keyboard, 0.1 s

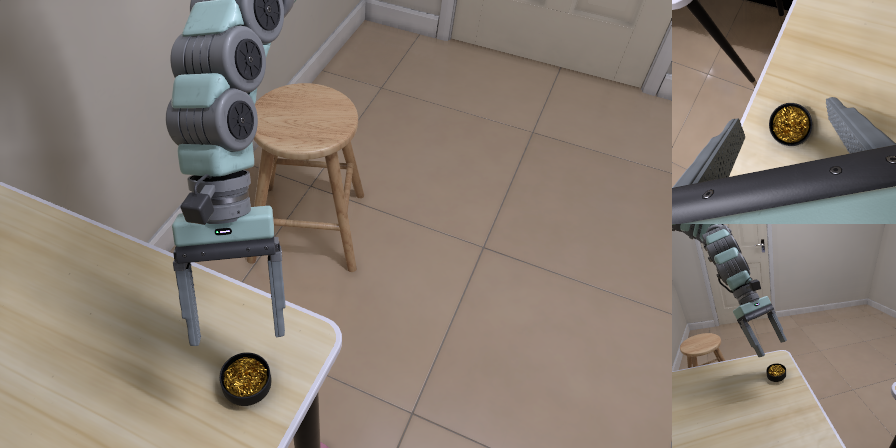R -117 662 410, 7 84 -54, -99 0 -12, 90. Camera 779, 0 75 66, 100 0 0

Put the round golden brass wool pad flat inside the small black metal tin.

> r7 w6
